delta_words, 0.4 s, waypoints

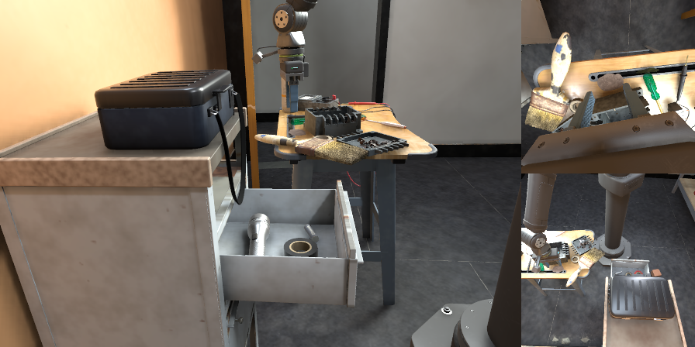R 78 209 1024, 0 100 0, -8 0 100, 53. Camera 815, -2 37 93, 100 5 0

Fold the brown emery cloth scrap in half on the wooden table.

R right 14 down 69 away 3 ccw 1
